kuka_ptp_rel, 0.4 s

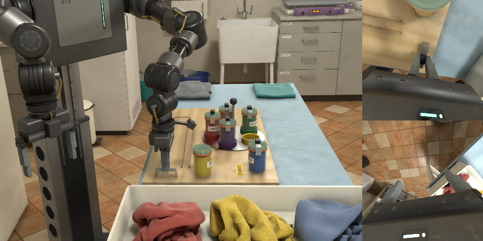R joints -60 139 30 105 -47 12 147, 500 -397 1067, 0 0 -100, 0 100 0, 110. L joints 79 -7 -114 71 -65 -3 26, 496 -13 902, 0 0 -100, 60 -80 0, 15. Torso joints 886. Base. Camera 1371 -865 1522, -64 68 -36, 74 68 -4

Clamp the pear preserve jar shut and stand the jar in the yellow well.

R: PTP_REL {A1 0.02, A2 -0.01, A3 0.01, A4 0.07, A5 -0.01, A6 -0.04, A7 0.05}
L: PTP_REL {A1 4.23, A2 1.39, A3 1.49, A4 5.34, A5 -2.08, A6 1.60, A7 -2.89}
L: GRIP(7.3)
